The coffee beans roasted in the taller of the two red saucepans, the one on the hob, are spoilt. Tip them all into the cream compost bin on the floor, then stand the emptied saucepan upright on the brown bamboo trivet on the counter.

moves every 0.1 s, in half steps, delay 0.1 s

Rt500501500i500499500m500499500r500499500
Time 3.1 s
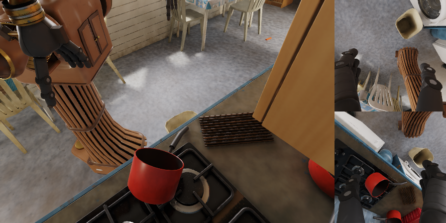C548 R433569347500600500514500599126t500425645i523574647m500574647r477574647e367549307 L499601530500600500486500401126t500576645i523426647m500426647r477426647e431501563

R505498504504502500500t500504502i500498501m500498501r500498501
R512494509513506502500t500513504i500493502m500493502r500493502
R523492514523510503500t500503500i500499500m500499500r500499500
R538488524531514500500t500511503i500495502m500495502r500495502
R554488528534518498500t500497498i500500499m500500499r500500499
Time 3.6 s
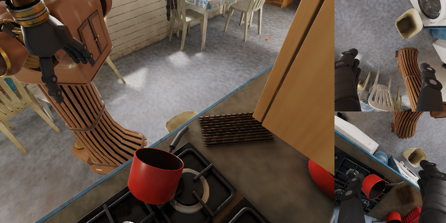C548 R438567351499599516522485596120t500432647i523570648m500570648r477570648e364539311 L499601530500600500486500401126t500576645i523426647m500426647r477426647e431501563

R567488530535518496500t500499498i500498499m500498499r500498499
R580488536535518493500t500498497
R593492542536518490500t500500498i500498499m500498499r500498499
R599500545534518487500t500502499i500497499m500497499r500497499
R600508543532518483500t500503499i500496499m500496499r500496499
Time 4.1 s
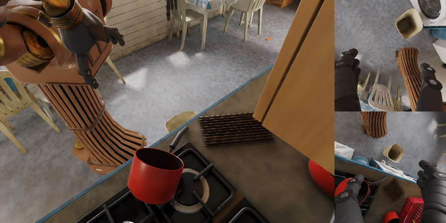C548 R458565361507590544534457583117t500432645i523567647m500567647r477567647e368520320 L499601530500600500486500401126t500576645i523426647m500426647r477426647e431501563

R599518541529518483500t500504500i500496500m500496500r500496500
R598528539529518483500t500504500i500495500m500495500r500495500
R594536539530520480500t500506500i500495500m500495500r500495500
R591540539529522478500t500503500i500495500m500495500r500495500
R582546532525526480500t500508500i500495500m500495500r500495500
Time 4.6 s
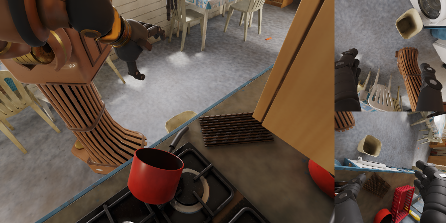C548 R487573375531570565539429558102t500439645i523559647m500559647r477559647e388508326 L499601530500600500486500401126t500576645i523426647m500426647r477426647e431501563

R573554524524530481500t500502500i500495500m500495500r500495500
R558560514520532483500t500508500i500495500m500495500r500495500
R543564502517534485500t500502500i500495500m500495500r500495500
R527564491512538488500t500508500i500495500m500495500r500495500 L497498499
R517562485508540490500t500502500i500495500m500495500r500495500
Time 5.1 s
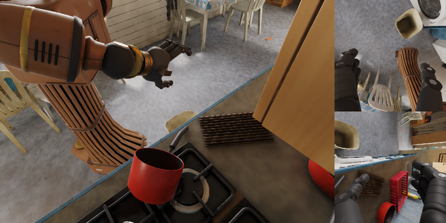C548 R502588377556554563542416535091t500444645i523553646m500553646r477553646e397514323 L499601530500600500485500401126t500576645i523426647m500426647r477426647e431501563

R508554481504534495500t500508500i500495500m500495500r500495500 L498498501
R499540482500526500500t500502499i500495500m500495500r500495500
R497520490500516500500t500502499
R498506497t500502500
R497500499500502500500t500503500 L500500500
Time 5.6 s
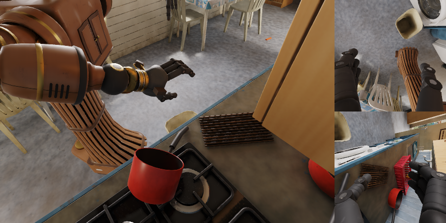C548 R504599373571551549547414521079t500449645i523546646m500546646r477546646e395527314 L499601530500600500486500401126t500576645i523426647m500426647r477426647e431501563

Rt500504500i500497500m500497500r500497500e496506498
Rt500512500i500493500m500493500r500493500
Rt500503500i500498500m500498500r500498500
R500498500t500499500i500502500m500502500r500502500
Rt500496500
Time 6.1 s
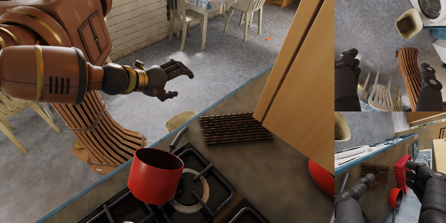C548 R504599373571551548547414521068t500456645i523542646m500542646r477542646e394528313 L499601530500600500486500401126t500576645i523426647m500426647r477426647e431501563

hold
R502498496499502498500t500504500i500496500m500496500r500496500
R517496474494514494500t500508500
R531490451491526489500t500503500i500497500m500497500r500497500
R532478444496528486500t500505500i500495500m500495500r500495500
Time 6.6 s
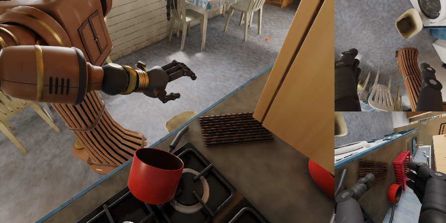C548 R508598367578549539545413520066t500458645i523542646m500542646r477542646e394528313 L499601530500600500486500401126t500576645i523426647m500426647r477426647e431501563

R526468447504528484500t500504500i500497500m500497500r500497500
R523464444508530481500t500502500
R517456431507538480500t500505500i500495500m500495500r500495500
R509450418505546478500t500505500i500495500m500495500r500495500
R499458412503548482500i500495500m500495500r500495500
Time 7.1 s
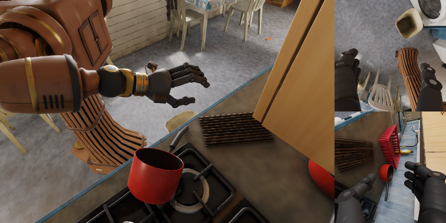C548 R515588351593534516534406503058t500461645i523537647m500537647r477537647e388538308 L499601530500600500486500401126t500576645i523426647m500426647r477426647e431501563

R491476412501548490500t500505500i500495500m500495500r500495500 L500498500
R486498422500542500500t500505500i500495500m500495500r500495500 L503500498
R480512440500536507500t500507499i500497500m500497500r500497500e489598490
R474522453501532513500t500502500i500497500m500497500r500497500e498618497
R466538467502526522500t500511497i500494499m500494499r500494499e510618505 L498500501
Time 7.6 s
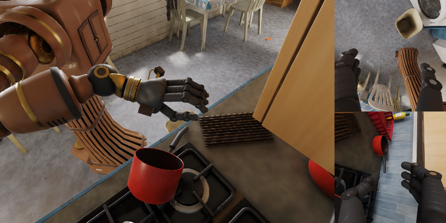C548 R512586328591534477532406489044t500469645i523531647m500531647r477531647e382571303 L499601530500600500485500401126t500576645i523426647m500426647r477426647e431501563

R458558485503520533500t500499500i500499500m500499500r500499500 L497500502
R455574506507512538500
R453580523509504542500
R455576538509496542500
R457572549509488542500
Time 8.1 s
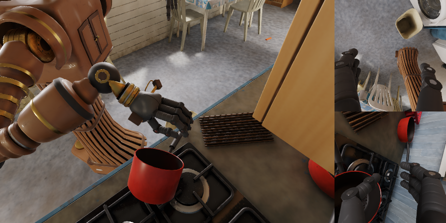C548 R501604329574561472558421481043t500469645i523529647m500529647r477529647e385590306 L499601530500600500486500401126t500576645i523426647m500426647r477426647e431501563

R462568553511486538500
R467560555511486533500
R473550551511486526500
R479540543510490520500
R488522523504496511500
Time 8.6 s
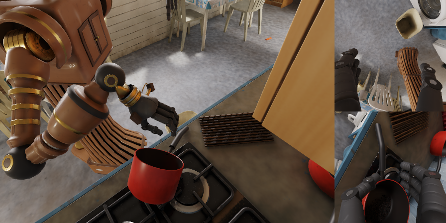C548 R491621344555583487581444485044t500469645i523530647m500530647r477530647e392613315 L499601530500600500486500401126t500576645i523426647m500426647r477426647e431501563

R495506508
hold
hold
hold
R502504499501498502500i500499500m500499500r500499500
R514528496505496504500t500502500
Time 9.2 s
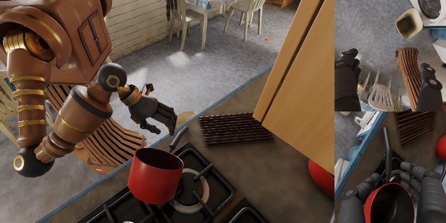C548 R490623346552585488583447485044t500469645i523530647m500530647r477530647e395619319 L499601530500600500486500401126t500576645i523426647m500426647r477426647e431501563

R527552495506496506500t500513497i500493499m500493499r500493499
R534564494505496504500t500502500i500499500m500499500r500499500
R534562494502496503500t500514497i500492499m500492499r500492499
R526546496t500498501i500499500m500499500r500499500
R513528499t500508498i500495499m500495499r500495499
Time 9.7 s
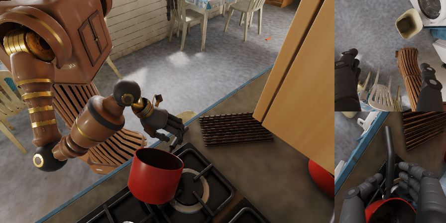C548 R497637344548587493586451486033t500475644i523526646m500526646r477526646e398631329 L499601530500600500485500401126t500576645i523426647m500426647r477426647e431501563

R505512501t500495502i500501501m500501501r500501501 L498498501
R503504501
R503500501i500502501 L500500500
Rt500503501i500496500m500496500r500496500
Ri500495500m500494500r500494500
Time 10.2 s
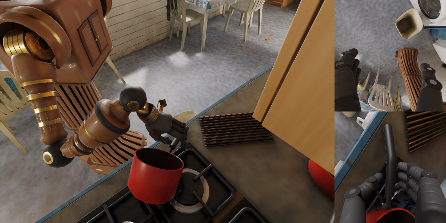C548 R499641345548587493586451487033t500474645i523524647m500525647r477525647e399635334 L499601530500600500486500401126t500576645i523426647m500426647r477426647e431501563

Rt500505500i500495500
Rt500505500i500495500m500495500r500495500
Rt500505500i500499500m500495500r500495500
Rt500505500m500495500r500495500
Rt500503500m500495500r500495500
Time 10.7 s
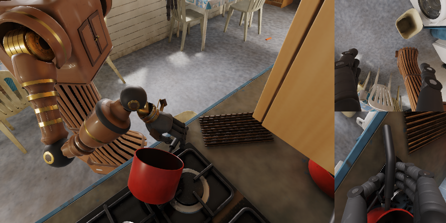C548 R499641345549587493586451487020t500480645i523520647m500517647r477517647e400635334 L499601530500600500486500401126t500576645i523426647m500426647r477426647e431501563

Rt500500499m500494500r500494500
R497498499501502497500m500499500r500494500
R496496498500504493500r500494499
R497490495499506487500r500494500
R497482495498508478500m500500499r500495500
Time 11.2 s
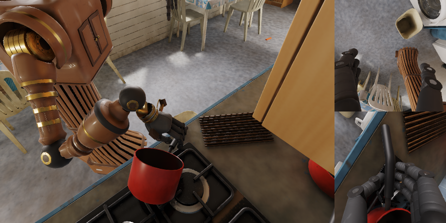C548 R499640345551586493585449485017t500480645i523520647m500515647r477510647e397634332 L499601530500600500486500401126t500576645i523426647m500426647r477426647e431501563

R496478493499510471500t500507498i500496499m500495498r500498499
R497478490499510468500t500519493i500489497m500489496r500493496
R497478490499510468500t500529485i500484494m500483493r500487492
R497478490498512469500t500529484i500485494m500482492r500485492
R496478489497512467500t500528484i500485494m500482492r500485492
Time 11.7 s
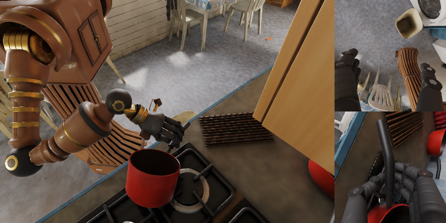C548 R499635342570570487567429478012t500483644i523516646m500513646r477506646e382621320 L499601530500600500486500401126t500576645i523426647m500426647r477426647e431501563

R496480489498510466500t500517491i500491497m500488495r500493497
R496480489499510468500m500485495r500497500
R495480487498512469500
R493478488498512469500t500514492i500498500m500483494r500498500
R492476486499510468500t500515492i500498500m500482493r500497500 L498498501
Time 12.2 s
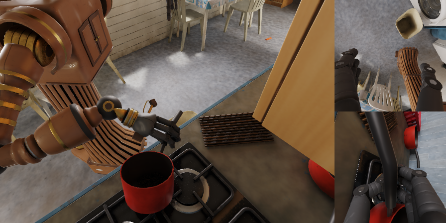C548 R498629339586545477539412474000t500499638i523501640m500509646r477491639e372604311 L499601530500600500486500401126t500576645i523426647m500426647r477426647e431501563

R495478484499510468500i500498500m500481492
R498482480499512468500t500514491i500498500m500480492r500498500 L503500498
R497482479498514466500t500515491i500497500m500479491r500497499
R492482479497512467500m500478491
R490480480498512469500
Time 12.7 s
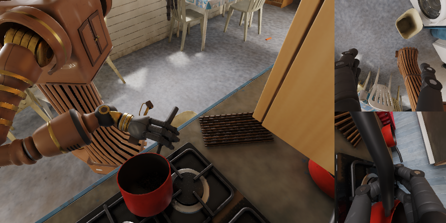C548 R497623334593517468508405471000t500501638i523498640m500510647r477488639e366608314 L499601530500600500485500401126t500576645i523426647m500426647r477426647e431501563

R491480482499512468500t500515490i500498499m500477490r500498500 L498500501
R491482482499512468500m500476490 L498500501
R494486483497510472500i500498499
R493490485497508476500i500499500
R495494491499504487500t500515490i500499500m500476489
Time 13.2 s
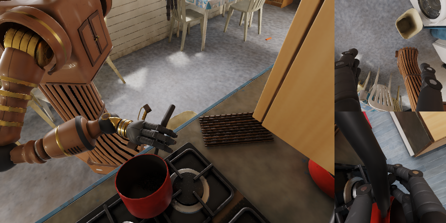C548 R495617328589488457474407473000t500503638i523495640m500510648r477486639e361626328 L499601530500600500486500401126t500576645i523426647m500426647r477426647e431501563

hold
Ri500499500m500475489
hold
Ri500499500
R500498500497500499500t500516489i500499500m500474488
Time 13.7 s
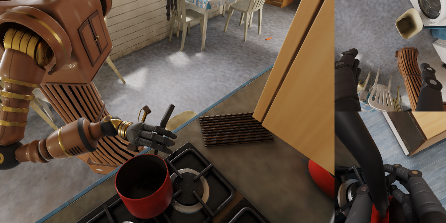C548 R495617327589485456471408473000t500503639i523494640m500510649r477485639e361626329 L499601530500600500486500401126t500576645i523426647m500426647r477426647e431501563

R507492508485500495500i500499500
R515488517473498490500i500499500
R517488520473498490500t500510494i500503502m500480491r500507503
R516490516477498493500t500517489i500499500m500473488r500499500
R514492508484498496500t500517488r500499499
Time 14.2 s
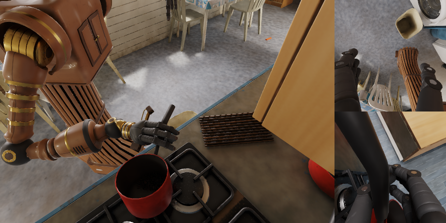C548 R497614330587473460465407487000t500503639i523494640m500510649r477486639e362635338 L499601530500600500486500401126t500576645i523426647m500426647r477426647e431501563

R513492502491498496500t500518488i500497499r500496498
R517490494i500497499m500472487
R523488491t500518487r500499500
R516492492
R505496497
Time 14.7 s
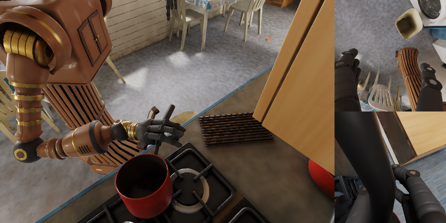C548 R502612330587467463462408495000t500504640i523491639m500511650r477485638e367639341 L499601530500600500486500401126t500576645i523426647m500426647r477426647e431501563

Rt500520487i500498500
R496498500t500520486 L497498499
Rm500471486
hold
Rt500520485
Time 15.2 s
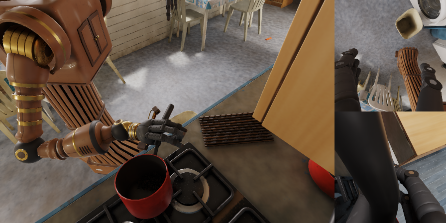C548 R502611330587467463462407495000t500504641i523489639m500512651r477485639e367639341 L499601529500600500485500401126t500576645i523426647m500426647r477426647e431501563

hold
R501498502t500518488m500475491r500501500
Rt500521490i500503505m500477492r500504504
Rt500531487i500510511m500485499r500513511
Rt500534487i500513512m500492502r500516513
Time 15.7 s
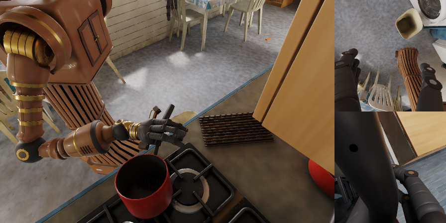C548 R503611330587467463462407494000t500505642i523490640m500514652r477486639e368640341 L499601530500600500486500401126t500576645i523426647m500426647r477426647e431501563

Rt500532486i500513510m500493502r500516511
Rt500524488m500490500
Rm500487499
Rt500512492i500494498m500481498r500495498
Rt500509493i500463477m500442477r500460473
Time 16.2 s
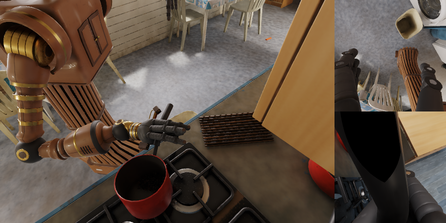C548 R503611330587467463462407495000t500521643i523506654m500531657r477505654e368639341 L499601530500600500486500401126t500576645i523426647m500426647r477426647e431501563

Rt500500494i500443416m500416415r500444410
Rt500493493i500480376m500446369r500485373
Rt500493490i500522390m500472365r500523390
Rm500479366r500541441
Rt500504493i500533476m500485368r500531477
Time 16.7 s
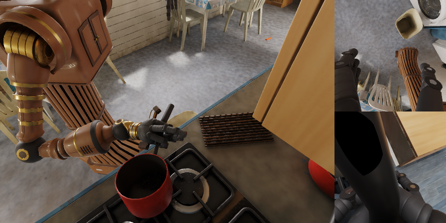C548 R503611330587467463463407494000t500501645i523460546m500509652r477460543e368640341 L499601530500600500486500401126t500576645i523426647m500426647r477426647e431501563

Rt500508494i500537477r500535479
Rt500511493i500540477r500538479
R497494499t500514492i500543478r500542479
R499482503t500517492i500546479r500545480
R504468514t500520491i500548479r500547480
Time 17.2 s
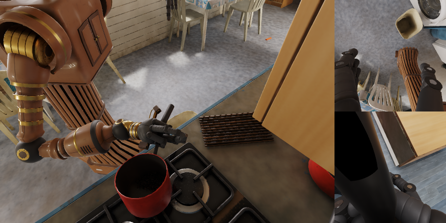C548 R503611330587467463462407494000t500489641i523461543m500497648r477460539e368639341 L499601530500600500486500401126t500576645i523426647m500426647r477426647e431501563

R508456533t500523490i500549479r500548480
R511452545t500524489i500550478r500550480
R512456547498500504500t500526489i500551479r500551479
R508466537t500528486 L498498504
R502482520t500529487
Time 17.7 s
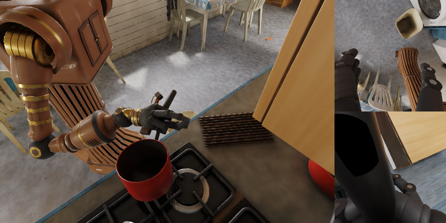C548 R506600340587467463462408494000t500490641i523461541m500497648r477461537e375648351 L499601530500600500486500401126t500576645i523426647m500426647r477426647e431501563

R500494504t500529485 L499500498
R500500496t500528486 L501500497
hold
Rt500527487
R498498501498498504500
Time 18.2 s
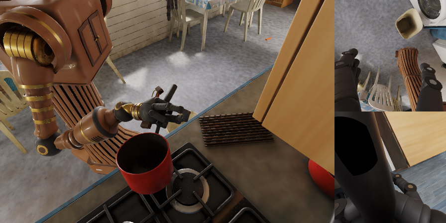C548 R506599341587467463462408494000t500491641i523461541m500499648r477461536e376648352 L499601529500600500485500401126t500576645i523426647m500426647r477426647e431501562

R499498503t500526488
R498498501498500504500
Rt500524489
hold
hold
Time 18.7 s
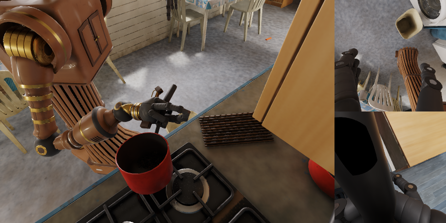C548 R506599341587467463463407494000t500492642i523461540m500499648r477461536e375647351 L499601530500600500486500401126t500576645i523426647m500426647r477426647e431501563

L498500501
Rt500524490
hold
R501492506498496504500t500523490
R506480522500488507500t500523491
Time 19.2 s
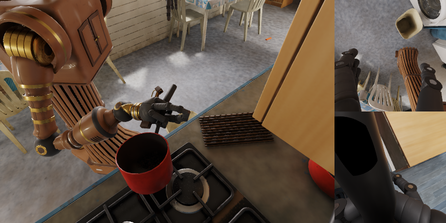C548 R506599341587467463463407494000t500492642i523461540m500499648r477461536e375647351 L499601530500600500486500401126t500576645i523426647m500426647r477426647e431501563

R510468540501480509500t500522491
R513460557502472511500t500522492
R513456564503466512500
R510456567504464514500
R507458566504464514500
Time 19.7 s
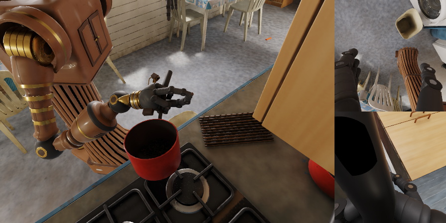C548 R509591353595473481470406484000t500492642i523461540m500499648r477461536e379645346 L499601530500600500486500401126t500576645i523426647m500426647r477426647e431501563

R504458565504464511500
R503460563503462510500
R502466562503462510500
R499470561503464510500
R498472559503464510500
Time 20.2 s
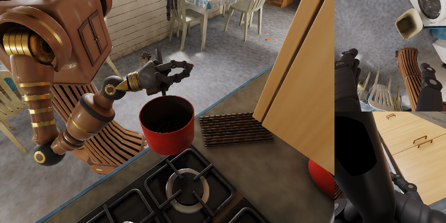C548 R510580373597482516487406470000t500492642i523461540m500499648r477461536e389638336 L499601530500600500486500401126t500576645i523426647m500426647r477426647e431501563

R497474558505462509500
R493480555505462509500
R492484554507464508500
R491486555509464507500
R488490554510464505500
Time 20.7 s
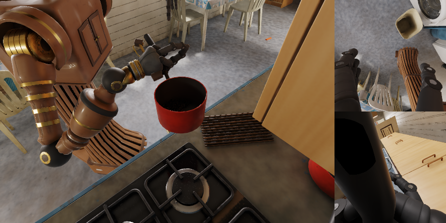C548 R508575388589484543503408461000t500492642i523461540m500499648r477461536e395637336 L499601530500600500486500401126t500576645i523426647m500426647r477426647e431501563

R487494552508464505500
R486496550508464505500
R488502549510464505500
R487506548511466507500
R486510546512466509500
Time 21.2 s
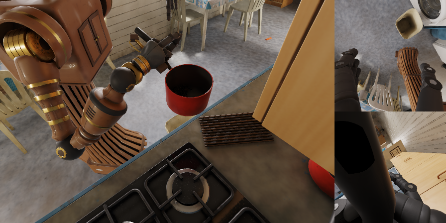C548 R504574404569480570522414454000t500492642i523461540m500499648r477461536e404645348 L499601530500600500486500401126t500576645i523426647m500426647r477426647e431501563

R485514544512468509500
R485518542513468511500
R487522540513470513500
R487524540513470513500
R487528540512470516500
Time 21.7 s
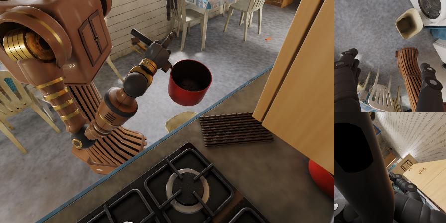C548 R499580416548474584545426451000t500492642i523461540m500499648r477461536e407652366 L499601530500600500486500401126t500576645i523426647m500426647r477426647e431501563

R489534539512470516500
R488538538512470516500
R487542536510470517500
R488546535509470518500
R492552533507472519500
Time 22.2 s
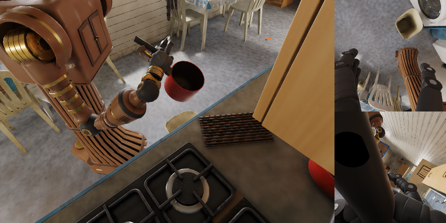C548 R496589426530469590567440457000t500492642i523461540m500499648r477461536e407655380 L499601530500600500486500401126t500576645i523426647m500426647r477426647e431501563

R493556532508472521500t500521492
R495562534508472521500
R497568534506472522500
R501576532504472523500
R502584531502472522500
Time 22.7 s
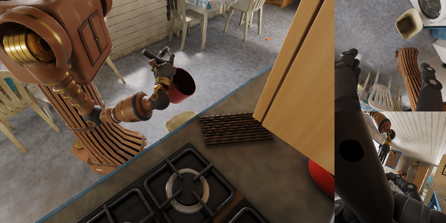C548 R494606435512464593587459473000t500492642i523461540m500499648r477461536e407656394 L499601530500600500486500401126t500576645i523426647m500426647r477426647e431501563

R505588532502472522500
R511590533503474524500
R514590531500476523500
R515592528497476523500
R518592526496478521500
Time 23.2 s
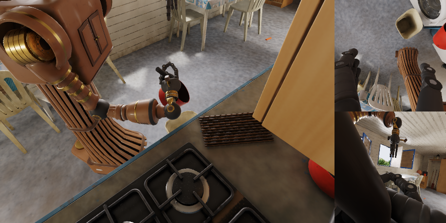C548 R496634445495461592599483498000t500492642i523461539m500499648r477461536e414654401 L499601530500600500486500401126t500576645i523426647m500426647r477426647e431501563

R522588524496482521500
R521578520496484516500
R518570515495486515500
R517562513494490513500
R513550511495492510500
